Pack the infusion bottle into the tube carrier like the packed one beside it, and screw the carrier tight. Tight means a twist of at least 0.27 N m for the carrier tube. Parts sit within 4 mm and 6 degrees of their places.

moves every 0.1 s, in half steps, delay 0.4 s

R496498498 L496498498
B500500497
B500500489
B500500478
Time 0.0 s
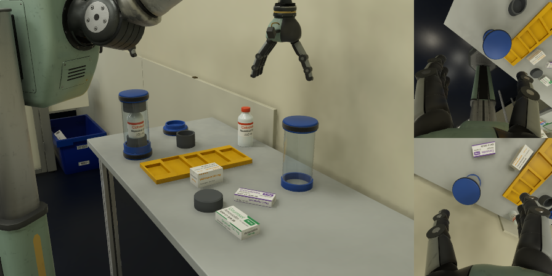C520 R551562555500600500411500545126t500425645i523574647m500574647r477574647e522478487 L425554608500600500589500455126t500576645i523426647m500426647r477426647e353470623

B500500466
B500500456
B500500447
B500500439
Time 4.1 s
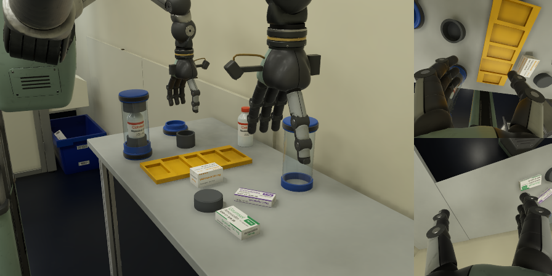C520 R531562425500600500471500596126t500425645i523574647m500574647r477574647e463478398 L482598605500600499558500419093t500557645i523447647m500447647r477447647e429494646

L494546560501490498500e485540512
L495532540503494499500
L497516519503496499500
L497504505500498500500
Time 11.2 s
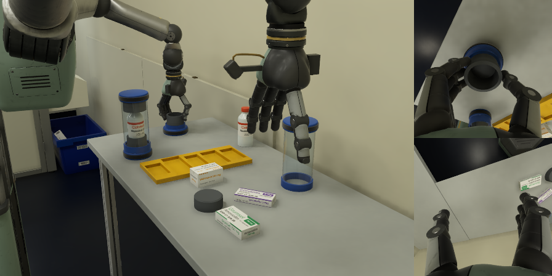C520 R531562425500600500471500596126t500425645i523574647m500574647r477574647e463478398 L467627669500600500589500455061t500541645i523470646m500462647r477467646e402520660

hold
hold
hold
hold
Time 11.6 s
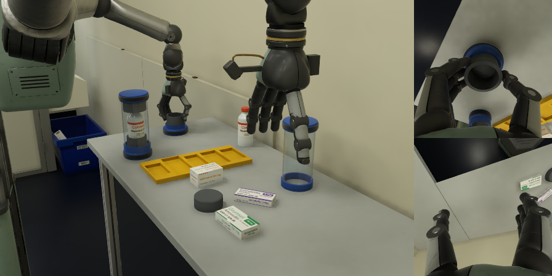C520 R531563425500600500471500596126t500425645i523574647m500574647r477574647e463478398 L467627669500600500589500455061t500541645i523470646m500462647r477468646e403520660

Lt500492500i500503500m500506500r500504500
Lt500499500i500501500m500501500r500501500
Lt500501500i500499500m500499500r500499500
hold
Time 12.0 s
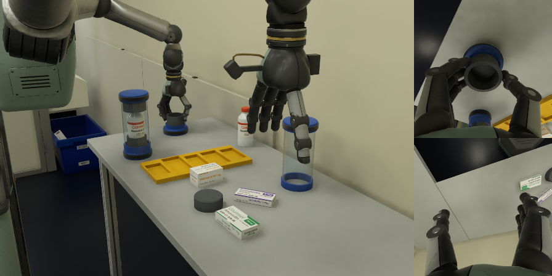C520 R531562425500600500471500596126t500425645i523574647m500574647r477574647e463478398 L467627669500600500589500455063t500542645i523469646m500461647r477467646e403520660

Lt500501500i500499500m500499500r500499500
Li500498500m500499500r500499500
Lt500505500i500494500m500495500r500494500
Lt500508500i500488500m500493500r500487500
Lt500506500i500488500r500489500
Lt500503500m500498500r500494500
Lt500499500
Lt500498500i500498500
L498488499500498500500t500499500i500498500r500499500
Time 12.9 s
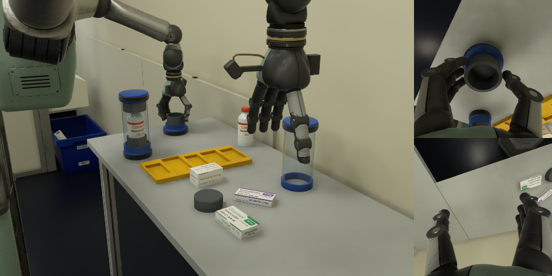C520 R531562425500600500471500596126t500425645i523574647m500574647r477574647e463478398 L467628669500600500589500455075t500548645i523461647m500455647r477458647e403520660

L499470497500496500500
L511450492500492500500
L529432483500486500500
L549434469500482500500
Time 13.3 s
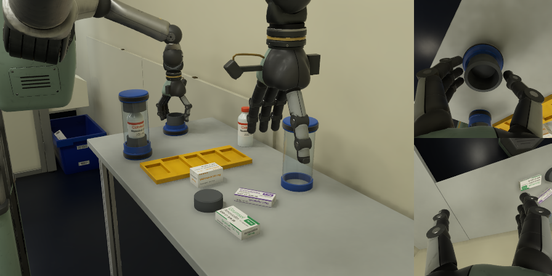C520 R531562425500600500471500596126t500425645i523574647m500574647r477574647e463478398 L467627669500600500589500455077t500548645i523455646m500454647r477455646e403520660

L569452457500482500500
L582470449500484500500
L585478447500484500500
L588478446500484500500
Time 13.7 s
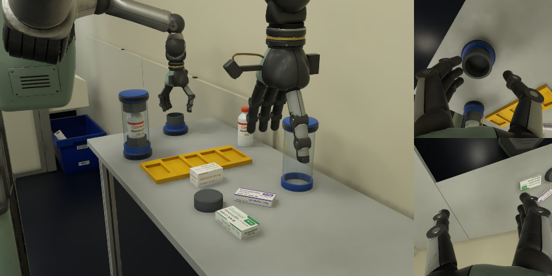C520 R531562425500600500471500596126t500425645i523574647m500574647r477574647e463478398 L472616667500600500593500462076t500548645i523454646m500454647r477454646e403517660

L587478448500484500500e593488458
L587480448500484500500e592486450
L585480447500484500500e592480441
L585478447500484500500e589484435
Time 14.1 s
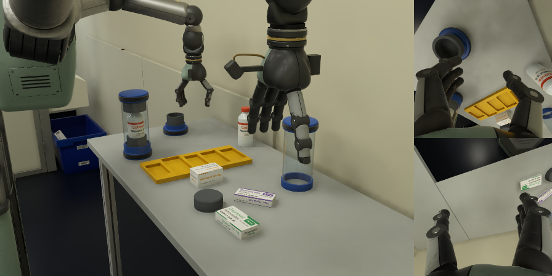C520 R531562425500600500471500596126t500425645i523574647m500574647r477574647e463478398 L489610656500600500597500474076t500548645i523454646m500454647r477454646e417514656

L586476449501484498500
L584480449501484498500
L579482450500486500500
L566484457500488500500
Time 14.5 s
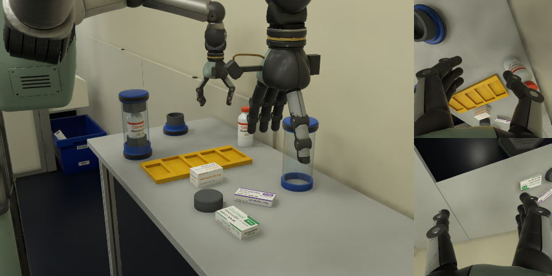C520 R531562425500600500471500596126t500425645i523574647m500574647r477574647e463478398 L506606646499600500599501485076t500548645i523454646m500454647r477454646e437511645

L547488470501492498500
L526492484501494498500
L507496495
hold
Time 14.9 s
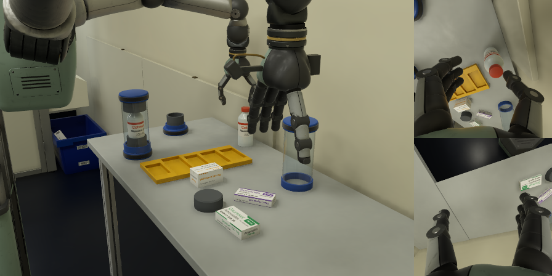C520 R531562425500600500471500596126t500425645i523574647m500574647r477574647e463478398 L527601634499600500600501497076t500548645i523454646m500454647r477454646e454511630

hold
hold
hold
hold
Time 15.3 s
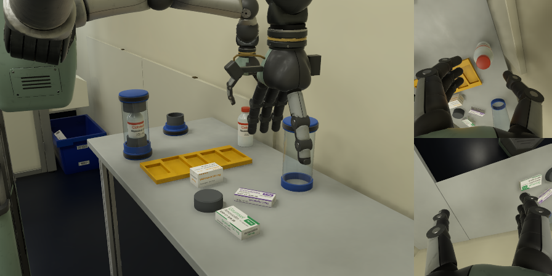C520 R531563424500600500471500596126t500425645i523574647m500574647r477574647e462478398 L533600630499600500600501501076t500548645i523454646m500454647r477454646e461512620

L495500502
hold
hold
hold
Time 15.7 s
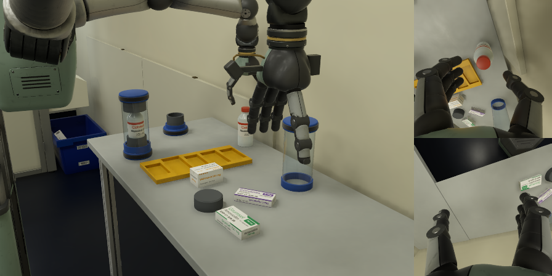C520 R531563425500600500471500596126t500425645i523574647m500574647r477574647e463478398 L533600630500600500600500501076t500548645i523454646m500454647r477454646e461512621

hold
L497514505
L500532509t500498500i500502500m500502500r500502500
L500554509t500499500i500501500m500500499r500501500
L500566504t500492500i500504500m500503500r500504500
